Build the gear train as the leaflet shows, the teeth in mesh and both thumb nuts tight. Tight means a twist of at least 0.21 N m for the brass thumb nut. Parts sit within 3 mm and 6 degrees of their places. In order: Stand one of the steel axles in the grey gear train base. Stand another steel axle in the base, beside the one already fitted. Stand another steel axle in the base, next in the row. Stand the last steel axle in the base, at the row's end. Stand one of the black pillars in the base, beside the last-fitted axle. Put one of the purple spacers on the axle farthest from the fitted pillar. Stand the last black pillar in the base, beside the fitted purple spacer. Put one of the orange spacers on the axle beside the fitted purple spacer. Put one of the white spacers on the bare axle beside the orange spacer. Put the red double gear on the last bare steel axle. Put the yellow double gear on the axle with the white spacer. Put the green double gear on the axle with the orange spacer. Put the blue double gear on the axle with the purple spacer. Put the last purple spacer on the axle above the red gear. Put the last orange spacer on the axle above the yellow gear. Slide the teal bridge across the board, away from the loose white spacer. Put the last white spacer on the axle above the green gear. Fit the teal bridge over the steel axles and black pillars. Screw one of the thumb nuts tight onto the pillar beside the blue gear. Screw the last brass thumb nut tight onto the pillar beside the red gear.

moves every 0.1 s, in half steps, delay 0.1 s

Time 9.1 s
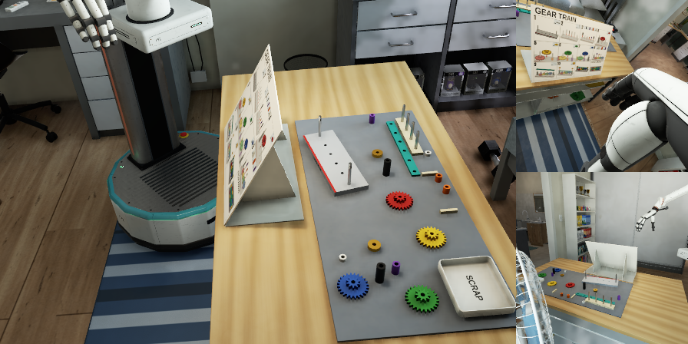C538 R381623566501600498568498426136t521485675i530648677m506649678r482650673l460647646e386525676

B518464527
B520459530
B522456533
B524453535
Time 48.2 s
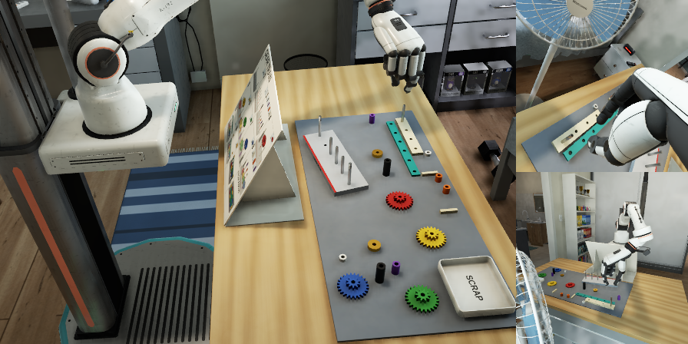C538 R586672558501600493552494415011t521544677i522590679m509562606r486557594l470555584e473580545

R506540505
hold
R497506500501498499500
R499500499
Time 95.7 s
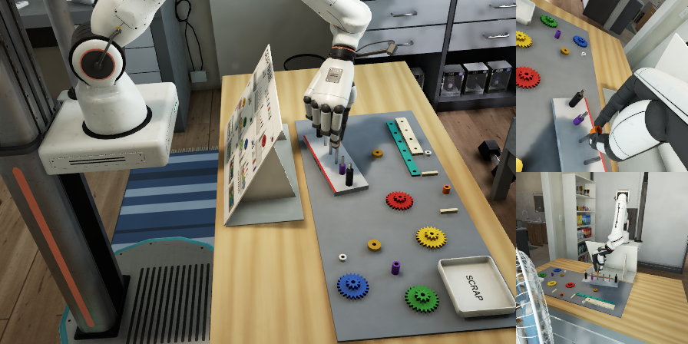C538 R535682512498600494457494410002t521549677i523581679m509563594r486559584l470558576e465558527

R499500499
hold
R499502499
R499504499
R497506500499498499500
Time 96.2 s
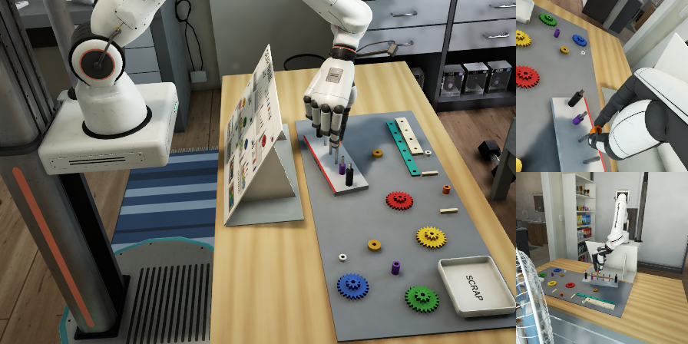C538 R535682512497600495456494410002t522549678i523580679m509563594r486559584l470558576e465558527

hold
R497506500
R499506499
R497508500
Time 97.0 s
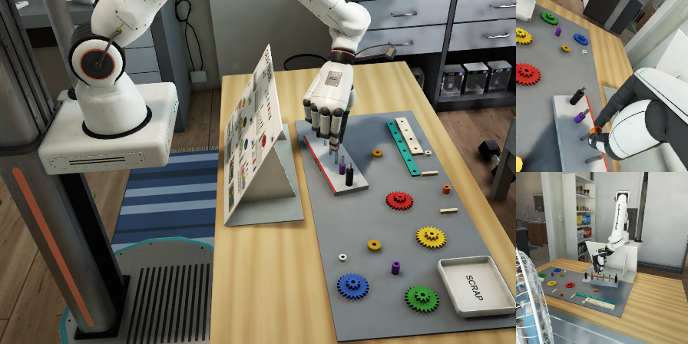C538 R535685512498600494457494410002t522549678i523580679m509563594r486559584l470558576e466559528

R497512497
R498512496
R500512497
R499512499
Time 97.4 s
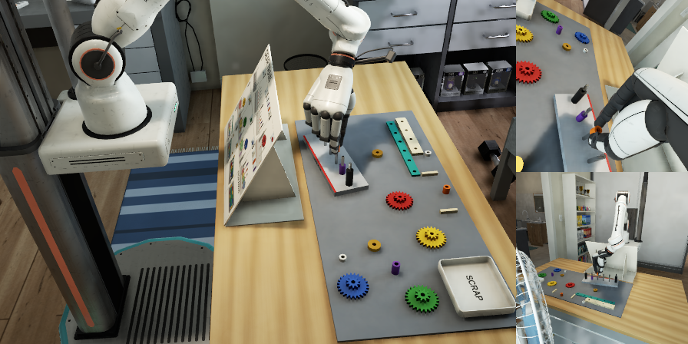C538 R535687512498600494457494410002t522549678i523580679m509563594r486559584l470558576e467560528

R499512499
R499512499
R499510499
R499510499
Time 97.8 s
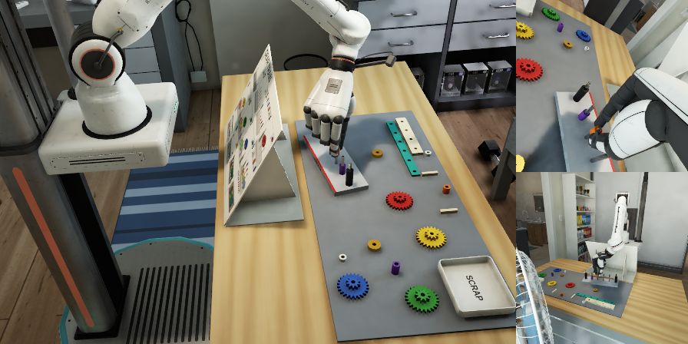C538 R535689512497600494457494410002t522549678i523580679m509563594r486559584l470558576e468561528

R499512499
R497512497
R496512499
R497512500
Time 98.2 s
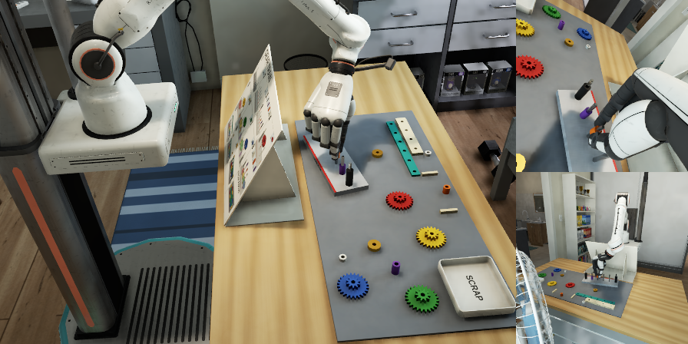C538 R535692512498600494457494410002t522549678i523580679m509563594r486559584l470558576e469563528

R500512500
R500512500
R499512499
R499512499
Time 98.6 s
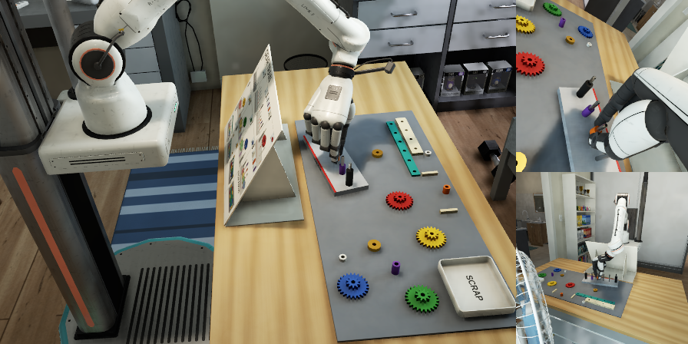C538 R535694512497600494457494410002t522549678i523580679m509563594r486559584l470558576e470564529

R499512499t501506498i500495498
R499510499t500502500i500498500
R499506499t500499500i500501500
Rt500499500i500501500
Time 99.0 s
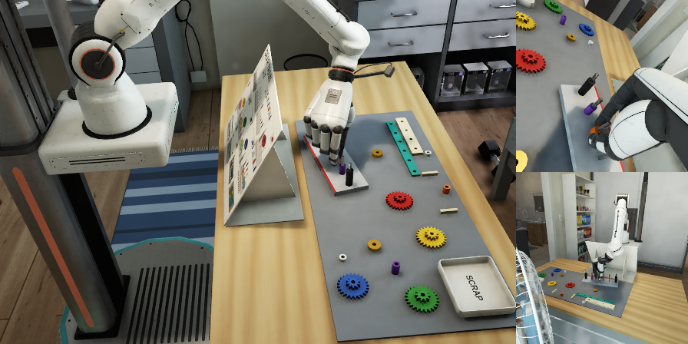C538 R535696512497600494457494410002t522549677i523581679m509563594r486559584l470558576e471565529

Rt500498500i500502500
Rt500497500i500502500
Rt500494500i499506500m500500502r500500502l500499501
Rt500490499i498510499m500500503r500498504l500499502
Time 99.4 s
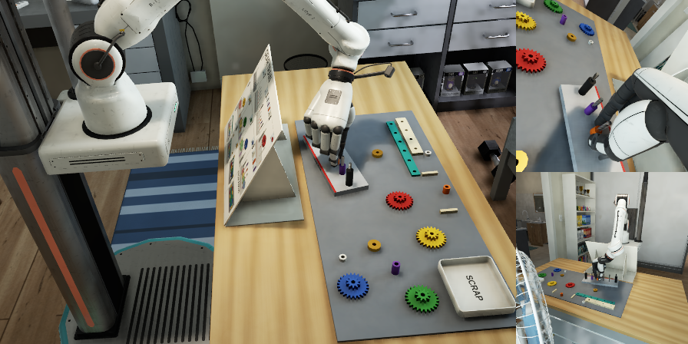C538 R535697512498600494457494410005t521547678i523583679m509563594r486559584l470558576e471565529

Rt500491499i498508499m500502505r500497505l500500504
Ri499504499m500501505r500498505l500501504
R499496499t500501500i500501500m500500503r500500503l500500504
R499480499t500504500m500500503r500500503
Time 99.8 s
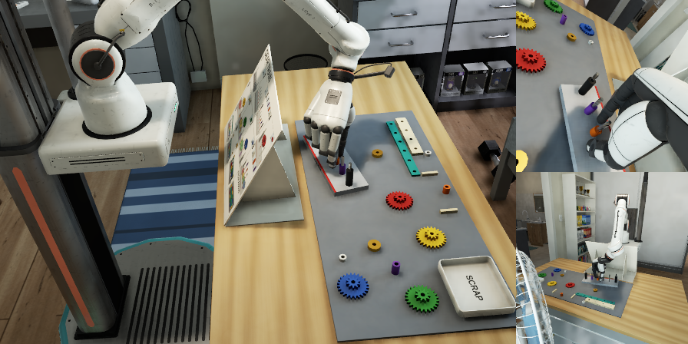C538 R535697512498600494457494410020t521537677i521592678m509564599r486556589l469558580e471565529

R497460497m500500503r500500503
R497438494r500501502l501499501
R495424487m500499502r500501502l501499501
R496422469l501499501
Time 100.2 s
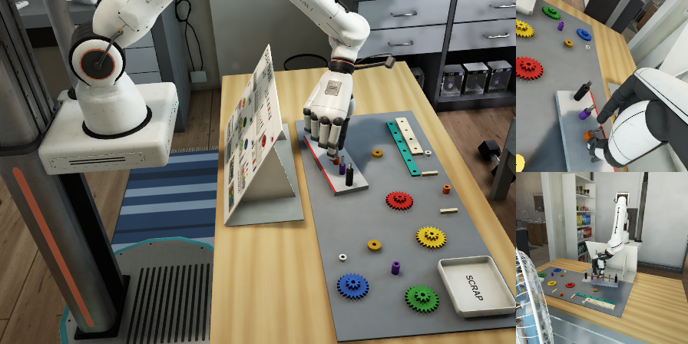C538 R535688512498600494457494410016t521541677i522592678m509564603r486556593l469557583e467560528

R495438449m500499502l501499501
R494476435l500499501
R496514439
R498532460
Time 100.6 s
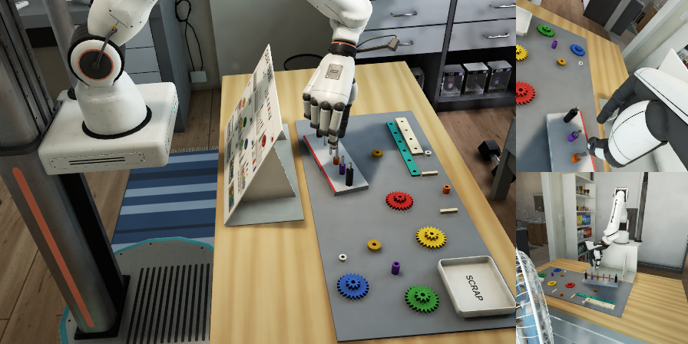C538 R534675503498600495457494410015t521541677i522592678m509562605r486557594l470556584e462553522

R498530485
R497518497
hold
hold
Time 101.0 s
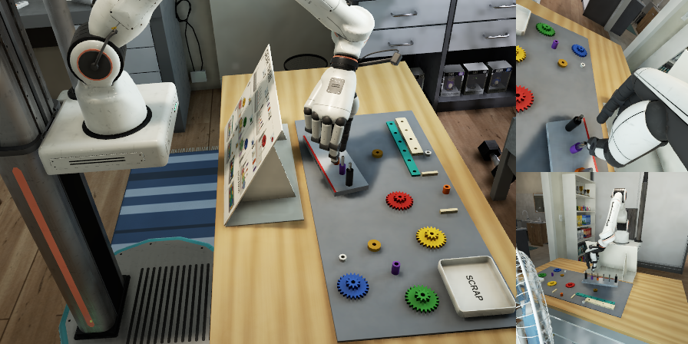C538 R534681497497600494457494410015t521541677i522592678m509562605r486557594l469555584e464555521

Ri500501500
Rt500492502i499511502
Rt499473503i498527503
Rt500458501i499544500
Rt500456497i500543496
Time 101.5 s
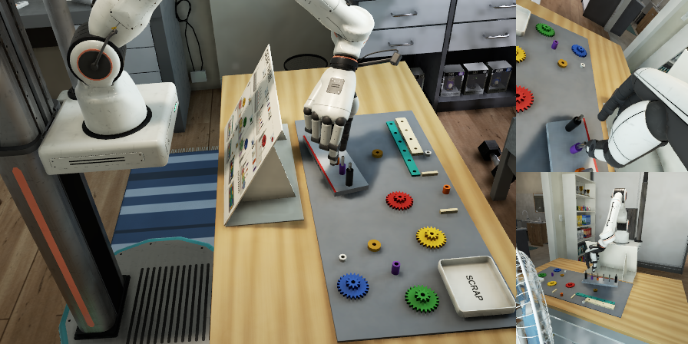C538 R534681497498600494457494410042t521524679i520612681m509562605r486557594l469555584e464555521

Rt501470496i502528495
Rt500484497
hold
hold
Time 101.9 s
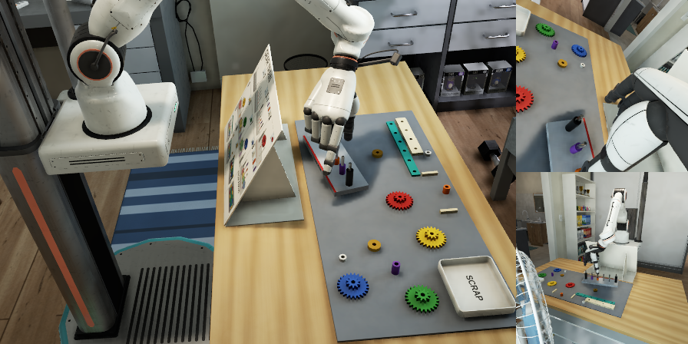C538 R534681497498600494457494410098t521486676i522647677m509562605r486557594l469555584e464555521

R497482494t500504501i499496501
R497468486t500510501i499490501
R493476458500502497500t500515501i499488501
R490498425498504496500t500513500i500490499
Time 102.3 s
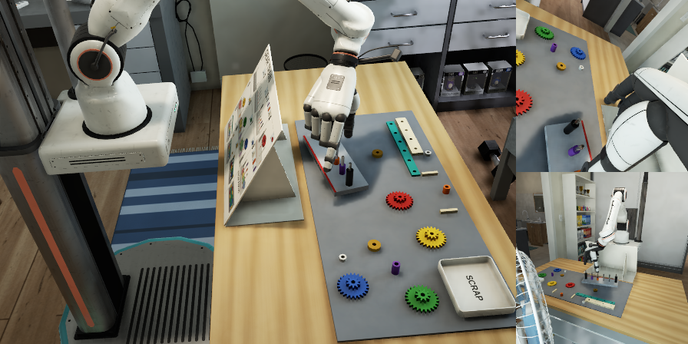C538 R534677496498600494457494410091t521489676i521641678m509562605r486557594l469555584e462553520

R489510403498506496500t500512500i500490500
R487518399498504496500t500512500i500489500
R487524399496504496500t500513500i500488500
R487526399496506496500t500512500i500489500
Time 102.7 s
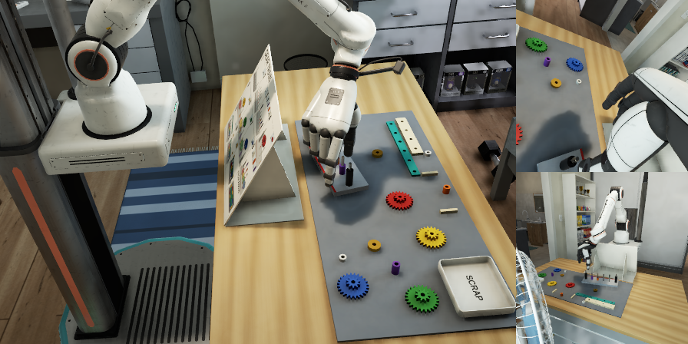C538 R532678477500600494454495411067t521507677i521626678m509562605r486557594l469555584e461551512

R487528399495506493500t500510499i500489496
R487528399495504493500t500509494i500488488
R486526403494504495500t501509487i502488481
R488528407496504496500t501508484i502489483
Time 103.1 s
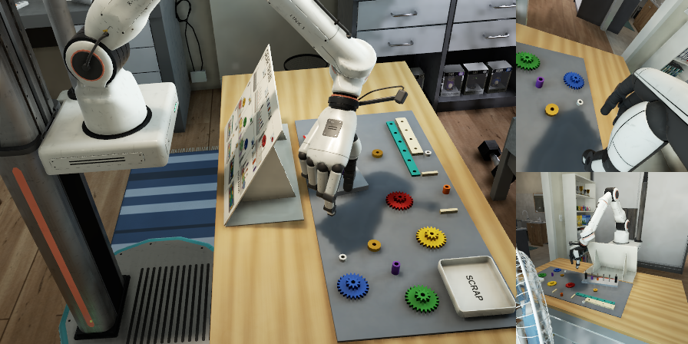C538 R530684455504600492451495413043t521521675i521609673m509562605r486557594l469555584e463553502

R491534415496504496500t500503492i502490491
R491538427496504496500t501505490i502490497
R492538452496502496500t502510494i501494500
R498534479t502511494i501496500
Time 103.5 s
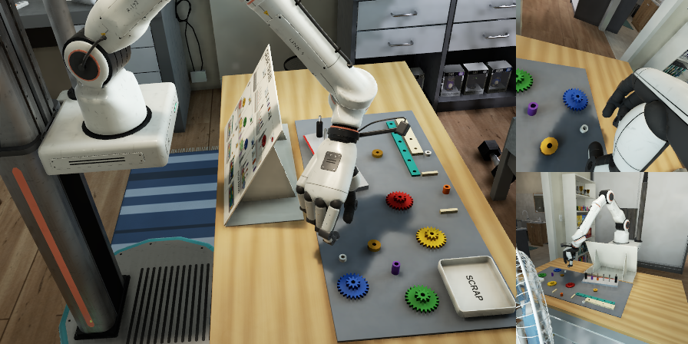C538 R528691436506599490448495415028t522529660i524595657m509562605r486557594l469555584e465558493

R498522496t501509498i500498500
Rt499496501i500498499l501500500
R499500501t500502498i501492497m500500497r500501497l501501498
Rt501502500i499500500m499500500r500501500l501500500
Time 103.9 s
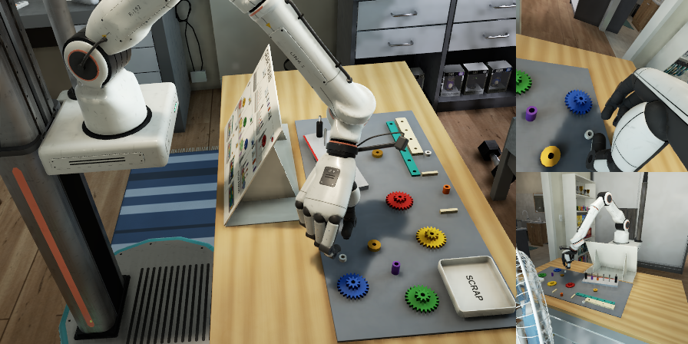C538 R528696433507599489448494415016t524540655i525591656m509562605r486557594l470555584e466560491

Rt501506498i500497499m499500500r500500499
Rt500502501i499504502m500500502r500500501
Rr500500501l500500501
R499500501t500500501
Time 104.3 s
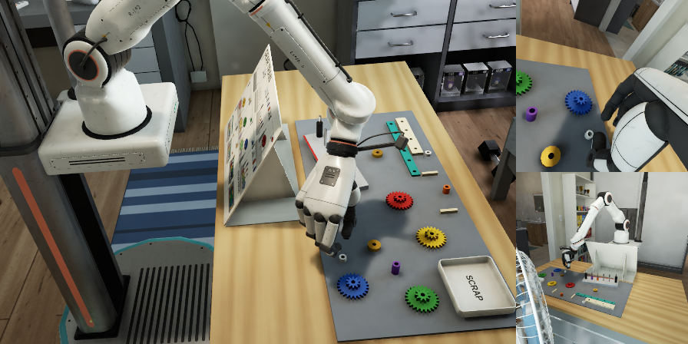C538 R528695433507599489448494415012t524542654i525589656m509562605r486557593l470555584e466560491

Ri500501500
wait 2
R500514500
R500528497
R503540494
